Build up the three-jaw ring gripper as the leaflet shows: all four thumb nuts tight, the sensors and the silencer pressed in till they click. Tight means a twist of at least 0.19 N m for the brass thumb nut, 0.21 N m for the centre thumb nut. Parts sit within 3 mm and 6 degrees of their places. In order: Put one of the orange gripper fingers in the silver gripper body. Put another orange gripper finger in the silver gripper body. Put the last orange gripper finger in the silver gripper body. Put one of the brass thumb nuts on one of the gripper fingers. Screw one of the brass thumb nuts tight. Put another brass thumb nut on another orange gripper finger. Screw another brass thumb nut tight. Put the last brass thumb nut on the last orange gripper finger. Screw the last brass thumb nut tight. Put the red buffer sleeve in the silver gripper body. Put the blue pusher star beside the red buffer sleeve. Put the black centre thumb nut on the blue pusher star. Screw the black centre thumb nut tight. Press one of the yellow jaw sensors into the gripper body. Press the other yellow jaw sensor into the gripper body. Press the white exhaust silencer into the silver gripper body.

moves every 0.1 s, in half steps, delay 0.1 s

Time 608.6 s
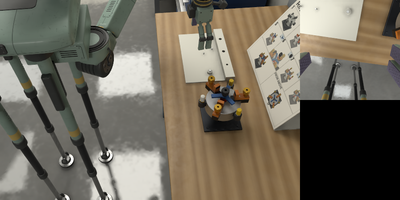C552 R535697477500600500520500402120e476671535

done
